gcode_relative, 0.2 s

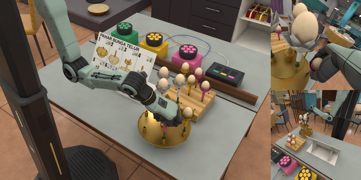R 246 -519 229, 15 10 -98, 50 -86 -1, 39, tips 19 27 148, 31 86 150, 8 85 149, -13 51 68. Base. Camera -371 -978 1060, 52 54 -66, 72 -69 0

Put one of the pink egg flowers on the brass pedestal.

G91 G1 X0.0 Y0.0 Z0.0 A0.0 B0.0 C0.0 S20.7
M100 (thumb) 0.5 2.3 -0.4
M100 (index) -0.4 -1.8 -0.1
M100 (middle) 0.0 -3.0 0.0
